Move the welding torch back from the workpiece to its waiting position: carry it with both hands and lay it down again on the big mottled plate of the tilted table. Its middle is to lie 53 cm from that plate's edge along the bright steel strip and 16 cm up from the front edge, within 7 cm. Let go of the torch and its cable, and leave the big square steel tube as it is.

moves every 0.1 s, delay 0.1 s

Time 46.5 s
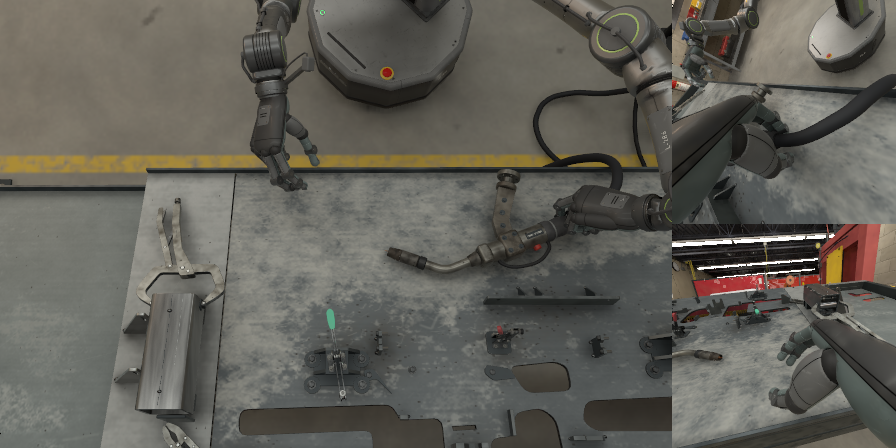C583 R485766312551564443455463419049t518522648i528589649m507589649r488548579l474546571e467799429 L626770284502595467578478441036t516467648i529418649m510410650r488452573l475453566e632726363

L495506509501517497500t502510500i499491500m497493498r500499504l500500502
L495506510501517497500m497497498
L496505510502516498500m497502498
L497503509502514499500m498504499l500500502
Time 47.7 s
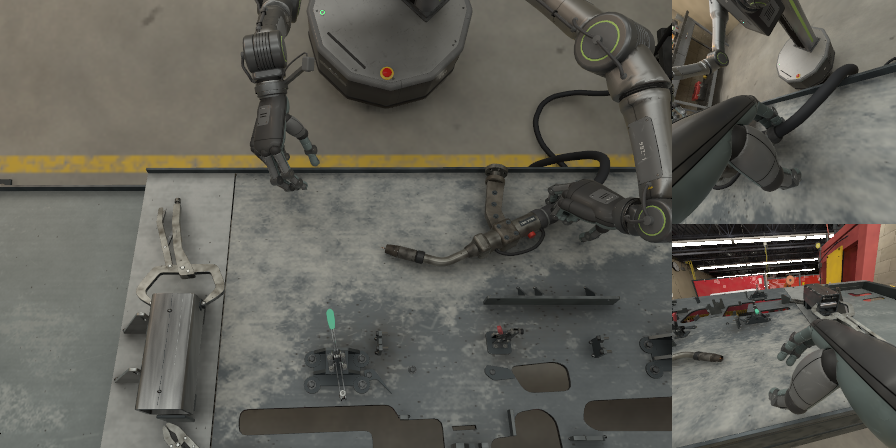C583 R485766312552564443455463419049t518522648i528589649m507589649r488548579l474546571e467799429 L623774287496595469551475418063t518485648i528404650m507403649r488452579l475453571e626725360

Lm501506499
Lm500506499
Lm500506499
hold
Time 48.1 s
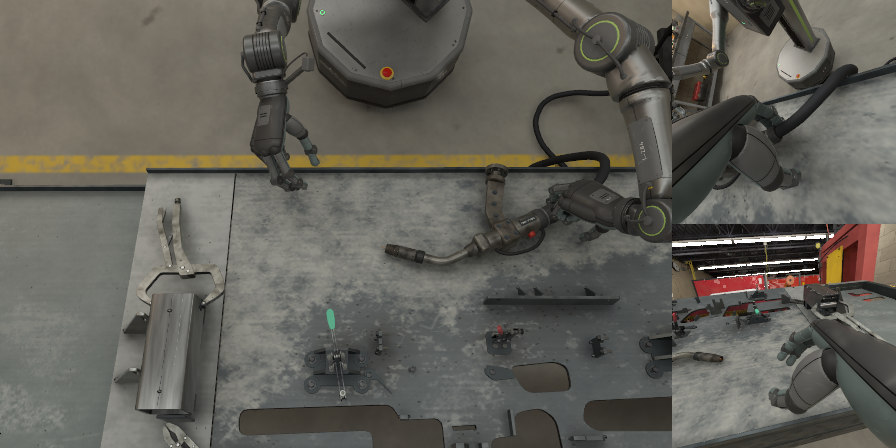C583 R485766312552564443455463419049t518522648i528589649m507589649r488548579l474546571e467799429 L623774287496595469551475418062t518485648i528405649m508404649r488452579l475453571e626725360

Lm500506499
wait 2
L500499505t500503500i500496500m500502499
L499499506t500507500i500491500m499498500
L499500507t500510500i500487500m499493500
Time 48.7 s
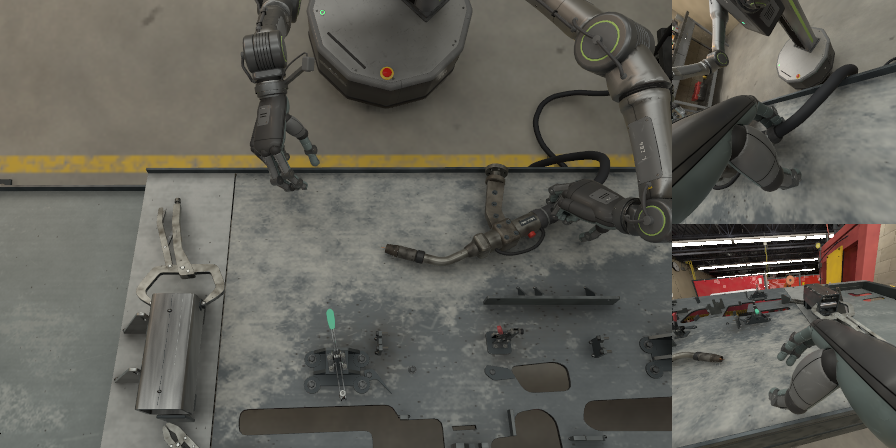C583 R485766312552564443455463419049t518522648i528589649m507589649r488548579l474546571e467799429 L623774287496595469551475418065t518486648i528404649m508403649r488452579l475453571e626725360

L498500508t500511500i500488500m499489500
L497500510t500511500i500490500m500485499
L496500511t500508500i500494500m500487499
L496501511m500493500
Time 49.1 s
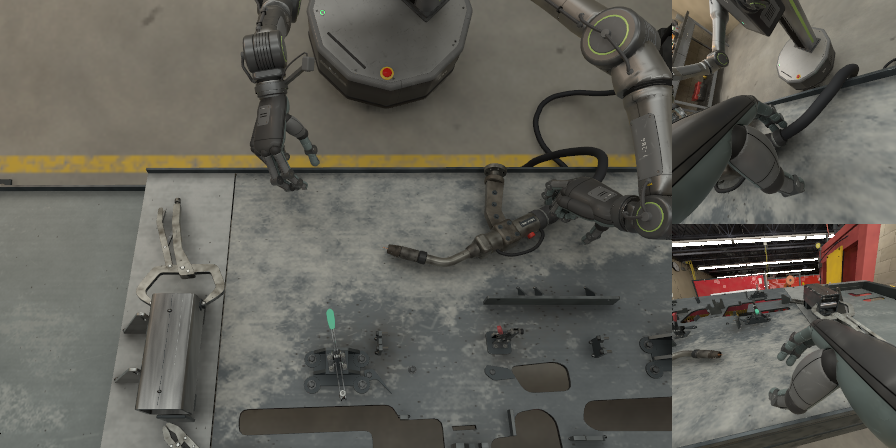C583 R485766312552564443455463419049t518522648i528589649m507589649r488548579l474546571e467799429 L622774289496595469551476418093t518499648i528389649m507388649r488452579l475453571e628725362

L495501511m500499500
L495498513499500500500m500502501
L494494514498501499500
L494488516498502498500
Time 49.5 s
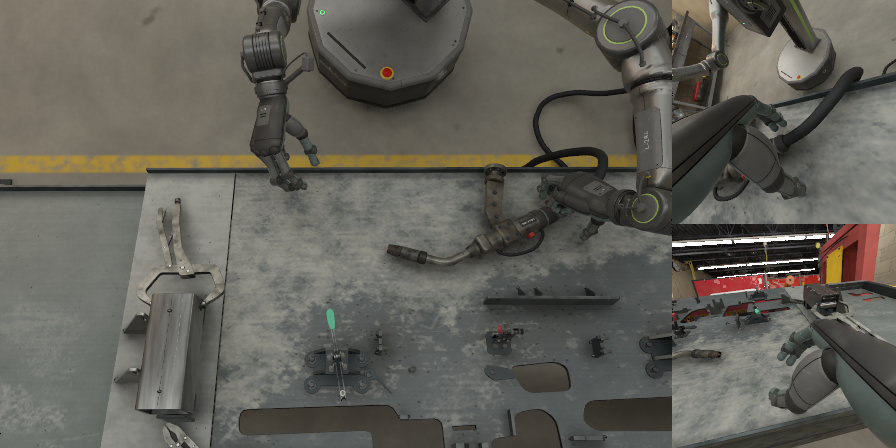C583 R485766312552564443455463419049t518522648i528589649m507589649r488548579l474546571e467799429 L621774292497595469551475418098t518502648i528387649m507385649r488452579l475453571e637726366

L495482517498502498500
L496475518498502498500
L497469518497501498500
L498467518498501498500
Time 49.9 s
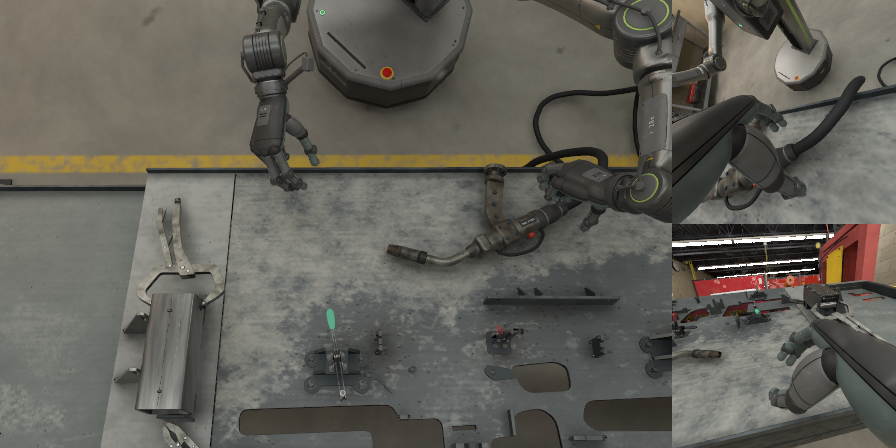C583 R485766312552564443455463419049t518522648i528589649m507589649r488548579l474546571e467799429 L619767297498594466548471417098t518502648i528387649m507386650r488452579l475453571e643727369

L499469516498501499500
L500474513499501499500
L500479511
L500486508
